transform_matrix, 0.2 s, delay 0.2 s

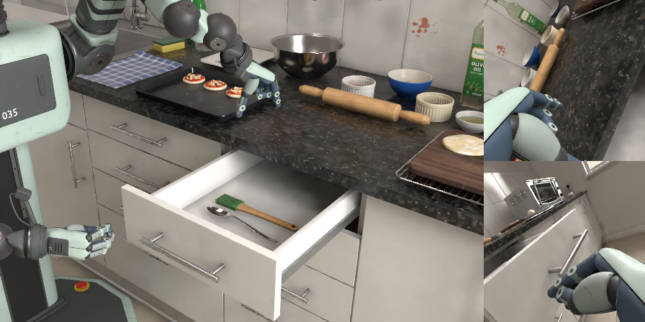R 395 -26 779, 0 98 -21, 100 0 0, 0, tips 11 42 101, 17 37 103, 3 42 105, -10 42 102. L 511 306 959, -9 4 -99, -31 -95 -1, 61, tips 13 10 103, 13 -89 104, 5 -37 62, -8 -34 55. Camera 1155 -564 1391, -55 70 -46, 78 62 0
right matrix: -0.001 1.000 0.000 0.395 0.209 0.000 0.978 -0.026 0.978 0.001 -0.209 0.779; gripper: 0.000; thumb: 0.011 0.042 0.101; index: 0.017 0.037 0.103; middle: 0.003 0.042 0.105; ring: -0.010 0.042 0.102
left matrix: 0.946 -0.310 -0.091 0.511 -0.307 -0.951 0.044 0.306 -0.100 -0.014 -0.995 0.959; gripper: 0.061; thumb: 0.013 0.010 0.103; index: 0.013 -0.089 0.104; middle: 0.005 -0.037 0.062; ring: -0.008 -0.034 0.055

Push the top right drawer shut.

right matrix: -0.002 1.000 0.001 0.395 0.211 -0.001 0.977 -0.004 0.977 0.002 -0.211 0.779; thumb: 0.018 0.071 0.081; index: 0.016 0.020 0.093; middle: 0.004 0.031 0.098
left matrix: 0.879 -0.474 -0.046 0.501 -0.473 -0.881 0.027 0.368 -0.053 -0.003 -0.999 0.968
